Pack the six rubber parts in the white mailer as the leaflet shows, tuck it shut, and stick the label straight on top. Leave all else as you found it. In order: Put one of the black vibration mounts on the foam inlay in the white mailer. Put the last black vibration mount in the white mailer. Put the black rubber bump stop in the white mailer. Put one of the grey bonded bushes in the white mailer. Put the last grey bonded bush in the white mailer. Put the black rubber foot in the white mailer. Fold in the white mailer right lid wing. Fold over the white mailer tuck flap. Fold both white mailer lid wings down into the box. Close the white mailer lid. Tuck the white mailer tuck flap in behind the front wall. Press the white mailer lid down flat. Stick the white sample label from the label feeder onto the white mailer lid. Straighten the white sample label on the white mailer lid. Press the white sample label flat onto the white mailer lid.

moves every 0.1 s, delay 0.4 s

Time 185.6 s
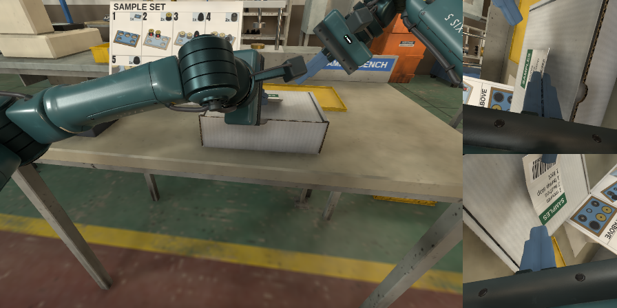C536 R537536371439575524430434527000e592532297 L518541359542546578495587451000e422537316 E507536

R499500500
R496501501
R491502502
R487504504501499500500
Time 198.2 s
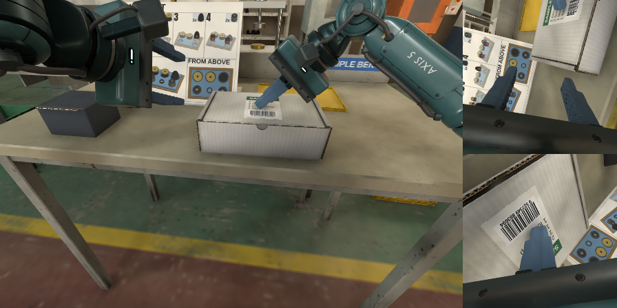C536 R515545360438575524430433525000e593540298 L479527344542547578495587451060e388534295 E507536

R499501488
R499503493
R499503498
hold
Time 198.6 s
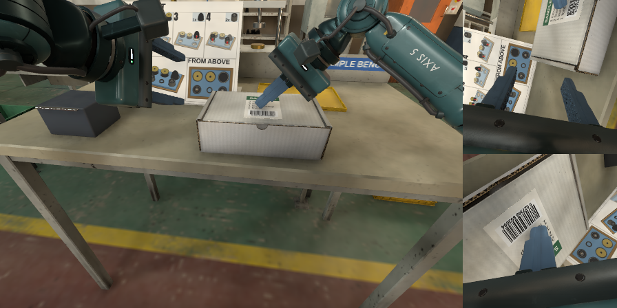C536 R515544357439575524429434526000e594539297 L479526344542547578495587451060e388534295 E507536

R500501500
hold
hold
R500501500
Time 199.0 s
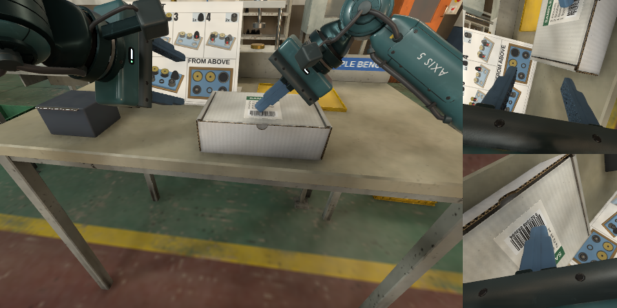C536 R515545355439575524429434526000e595540296 L479526344542547578495587451060e388534295 E507536

R500502500
R500503500
hold
R500504500
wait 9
R500499500
R500498499
R499497495
R499497491
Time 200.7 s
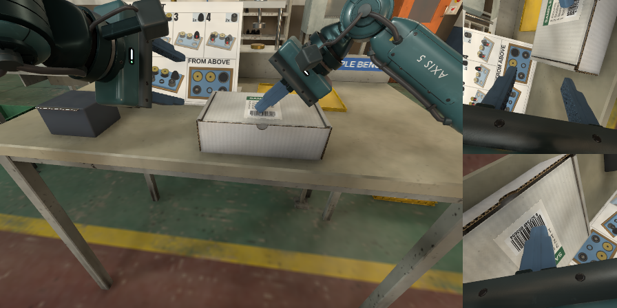C536 R515545355438575524430433525000e596541296 L479527344542547578495587451060e388534295 E507536

R499498489
R499501489
R499503493
R500503498
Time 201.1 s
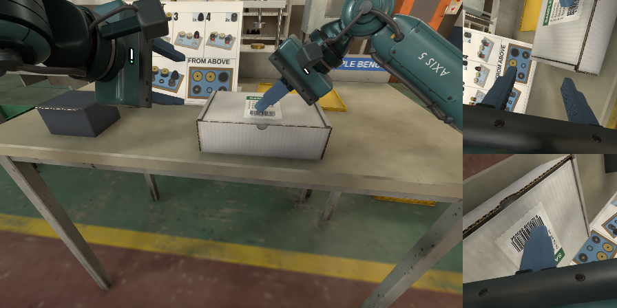C536 R515544353439575524429434526000e596540296 L479526344542547578495587451060e388534295 E507536

R500502500
hold
hold
hold
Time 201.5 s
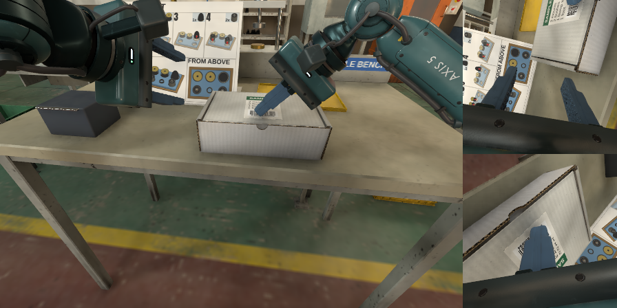C536 R514545350439575524429434526000e597541295 L479526344542547578495587451060e388534295 E507536

R500502500
R500503500
R500504500
R500505500
hold
R500504500
hold
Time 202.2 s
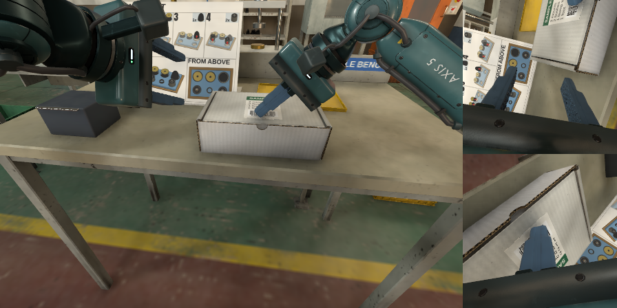C536 R514545350438575524430434526000e598541295 L479526344542547578495587451060e388534295 E507536

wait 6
R501496500
R502491501499500499540
R504482500500500500540
R507477499500500500540
R515477498500500500540
R523479497500500500540
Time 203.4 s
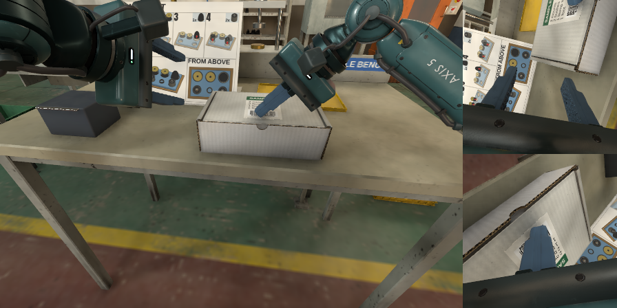C536 R515544350438575524430434526000e597540295 L479527344542547578495587451060e388534295 E507536

R528480496500500500500
R528480496
R527482496
R528482497
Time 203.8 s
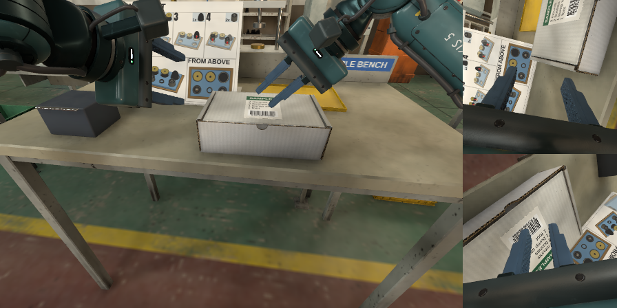C536 R521534349438575524430434526038e599536294 L479526344542547578495587451060e388534295 E507536

R528482497
R529481497
R527481496
R524483497
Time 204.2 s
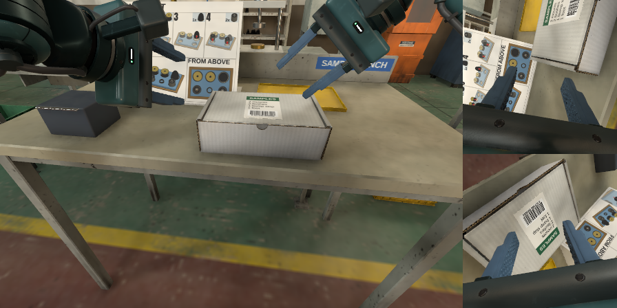C536 R531527348438575524430434526060e603532290 L479526344542547578495587451060e388534295 E507536

R519487498
R515491499
R508495499
hold
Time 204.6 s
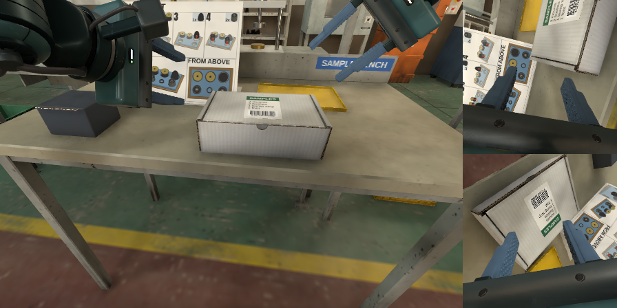C536 R543519346438575524430434526060e606529288 L479527344542547578495587451060e388534295 E507536

R500500500
hold
hold
hold
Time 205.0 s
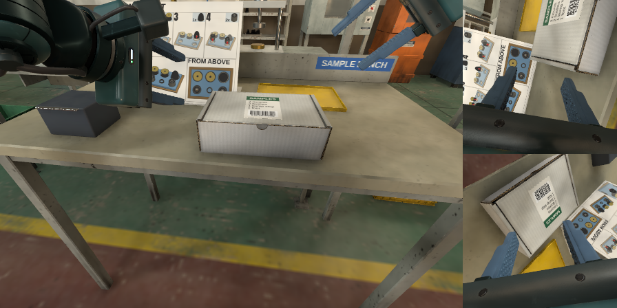C536 R548516346438575524430434526060e607527287 L479527344542547578495587451060e388534295 E507536

hold
hold
hold
hold
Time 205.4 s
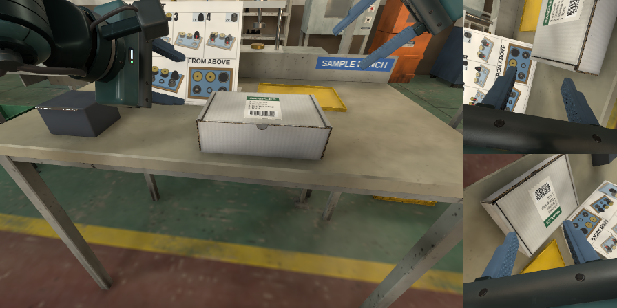C536 R548516346438575524429434526060e607527287 L479527344542547578495587451060e388534295 E507536

hold
hold
hold
hold
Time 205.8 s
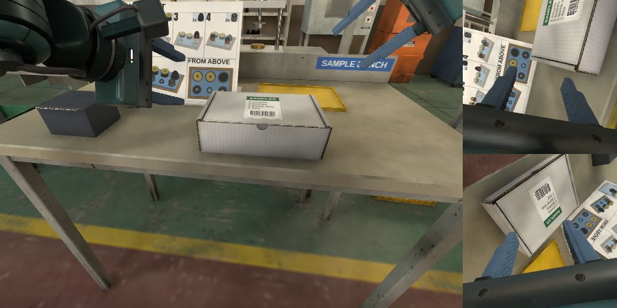C536 R548516346438575524429434526060e607527287 L479527344542547578495587451060e388534295 E507536

done
